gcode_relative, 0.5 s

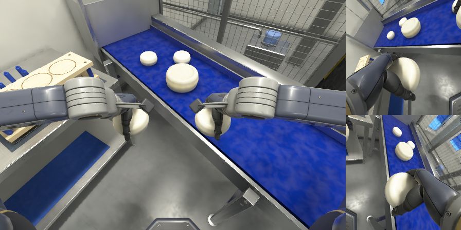R 430 -127 204, -3 0 -100, 100 9 -3, 96, tips 15 -14 122, 21 112 121, 5 108 125, -12 102 122, -28 101 104. L 427 132 204, -4 0 -100, -100 9 4, 96, tips 16 13 122, 21 -113 120, 5 -109 124, -12 -105 122, -28 -103 103. Base. Head 0 52. Camera 112 1 638, 62 0 -79, 0 -100 0

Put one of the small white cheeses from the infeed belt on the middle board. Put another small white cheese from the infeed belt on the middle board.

T1 G91 G1 X-0.3 Y1.3 Z0.3 A0.0 B0.0 C0.0 S93.6
T1 M100 (thumb) 1.7 -0.2 0.0
T1 M100 (index) -0.1 -1.3 0.5
T2 G91 G1 X-0.3 Y1.3 Z0.0 A0.0 B0.0 C0.0 S93.8
M100 (base) 32.3 106.6 10.5
